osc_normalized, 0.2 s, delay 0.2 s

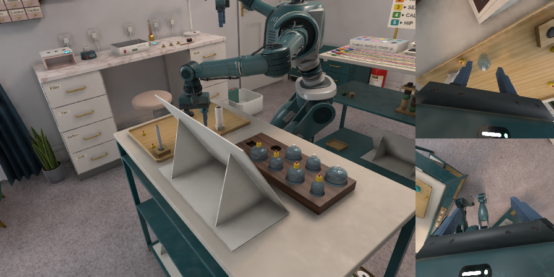R 389 -235 337, 0 0 -100, 0 -100 0, 110. L 423 458 72, -1 0 -100, 100 5 -1, 54. Base. Camera 185 1397 558, 18 -85 -50, -98 -16 -9

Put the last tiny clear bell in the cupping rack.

[0.000, 0.000, 0.000, 0.000, 0.000, 0.000, -1.00, -0.003, -0.005, -0.082, 0.000, 0.000, 0.000, 0.02, 0.000, 0.000, 0.000]
